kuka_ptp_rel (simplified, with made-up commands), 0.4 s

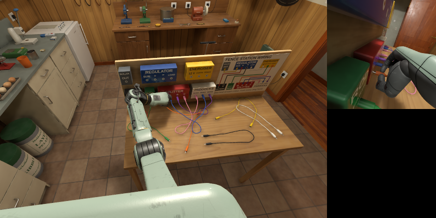R joints -102 47 46 -58 -86 111, 128 752 103, 29 39 -87, 95 -6 29, 0, tips 22 41 128, 25 67 131, 8 53 76, -14 51 68. Torso joints 673. Base. Head 83 48. Camera 39 78 792, 8 66 -74, 99 -12 0

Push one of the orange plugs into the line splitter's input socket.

PTP_REL {A1 -0.02, A2 0.63, A3 -1.33, A4 -0.04, A5 0.35, A6 0.59}
SET_thumb({thumb_x 0.9, thumb_y 5.6, thumb_z -2.3})
SET_index({index_x 1.0, index_y -4.2, index_z -2.8})
SET_middle({middle_x 0.0, middle_y 1.0, middle_z -0.9})
